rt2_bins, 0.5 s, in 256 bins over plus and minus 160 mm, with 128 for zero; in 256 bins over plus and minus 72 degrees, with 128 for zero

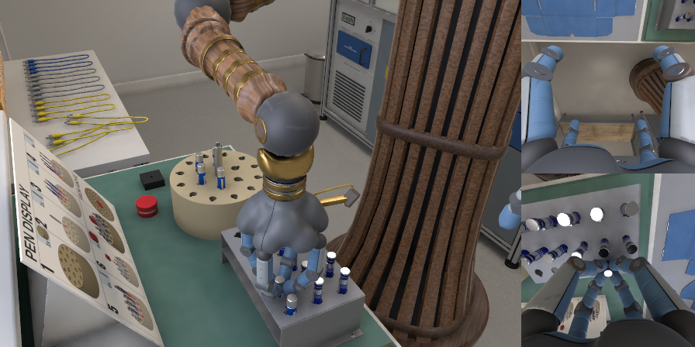R 758 -88 926, 0 0 -100, 100 5 0, 11, tips 0 -15 178, 16 0 178, 1 15 178, -15 1 178. L 701 294 1148, 0 0 -100, 20 -98 0, 195, tips 0 110 179, 110 0 179, 0 -110 179, -110 0 179. Camera 1229 142 1482, -72 -41 -56, -50 87 1

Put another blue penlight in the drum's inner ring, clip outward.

0 126 126 203 128 128 130 255 128 128 128 128 128 128 128 128 128 127 127 128 128 128 128 128 128 128 0 128 128 128 128 128 128 128 128 128 128 128 128
